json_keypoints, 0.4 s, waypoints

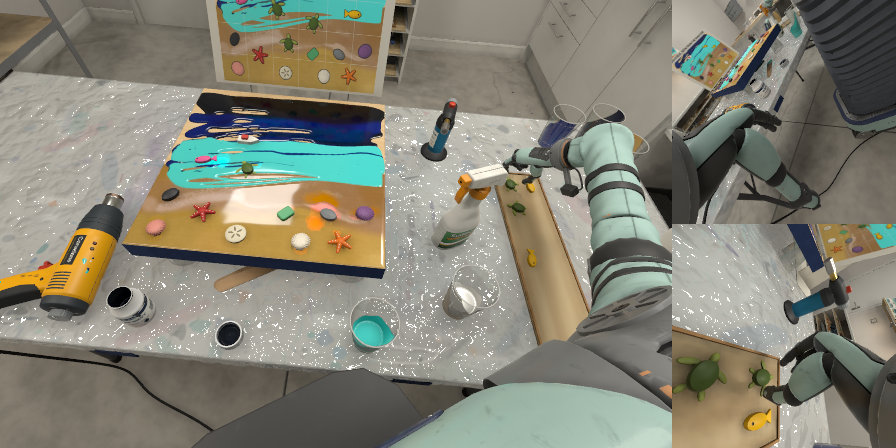R 413 -683 43, 11 -24 -97, 91 41 0, 22, tips 13 16 104, 13 63 105, 6 36 62. L 271 517 101, -7 -3 -100, -41 91 0, 81, tips 13 16 100, 18 -95 101, 3 -95 102. Base. Head -25 50. Camera 117 -32 611, 49 -27 -83, -42 -91 5
{"right": {"points": [400.6, -653.8, 158.8, 394.4, -691.0, 43.0, 432.3, -674.1, 43.0], "thumb": [12.7, 15.7, 104.4], "index": [12.8, 63.3, 105.1], "middle": [5.5, 36.4, 62.5]}, "left": {"points": [278.8, 520.9, 220.9, 250.0, 563.1, 101.2, 291.2, 471.4, 101.2], "thumb": [13.1, 16.2, 100.1], "index": [17.7, -95.1, 101.0], "middle": [3.4, -95.1, 102.5]}, "base": [0.0, 0.0, 0.000], "head": [-0.435, 0.874]}

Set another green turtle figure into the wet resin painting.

{"right": {"points": [402.8, -656.2, 133.6, 397.2, -693.5, 17.8, 434.8, -675.9, 17.7], "thumb": [12.8, 15.8, 104.5], "index": [12.9, 63.6, 105.0], "middle": [5.5, 36.4, 62.6]}, "left": {"points": [278.7, 521.0, 220.7, 249.9, 563.1, 101.1, 291.1, 471.4, 101.1], "thumb": [12.8, 16.7, 99.8], "index": [18.1, -95.0, 101.4]}, "base": [0.0, 0.1, 0.000], "head": [-0.432, 0.873]}
